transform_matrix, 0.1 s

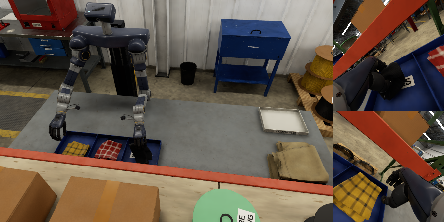R 642 -166 134, 31 0 -95, 95 0 31, 40, tips 15 19 125, 21 74 126, 4 74 126, -13 75 122, -27 77 110. L 615 305 70, 42 9 -90, -88 -20 -43, 5, tips 16 -41 122, 21 -61 125, 4 -60 125, -13 -56 121, -28 -57 109. Base. Camera 1393 618 1183, -71 -12 -70, -15 99 -2
right matrix: -0.001 0.952 0.307 0.642 1.000 0.001 0.000 -0.166 0.000 0.307 -0.952 0.134; gripper: 0.040; thumb: 0.015 0.019 0.125; index: 0.021 0.074 0.126; middle: 0.004 0.074 0.126; ring: -0.013 0.075 0.122; little: -0.027 0.077 0.110
left matrix: 0.215 -0.882 0.420 0.615 -0.977 -0.195 0.090 0.305 0.003 -0.429 -0.903 0.070; gripper: 0.005; thumb: 0.016 -0.041 0.122; index: 0.021 -0.061 0.125; middle: 0.004 -0.060 0.125; ring: -0.013 -0.056 0.121; little: -0.028 -0.057 0.109
base: 0.000 0.000 0.000

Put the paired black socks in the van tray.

left matrix: 0.215 -0.888 0.408 0.601 -0.977 -0.195 0.089 0.300 0.000 -0.417 -0.909 0.058; gripper: 0.000; thumb: 0.018 -0.055 0.116; index: 0.020 -0.049 0.121; middle: 0.005 -0.055 0.123; ring: -0.013 -0.055 0.121
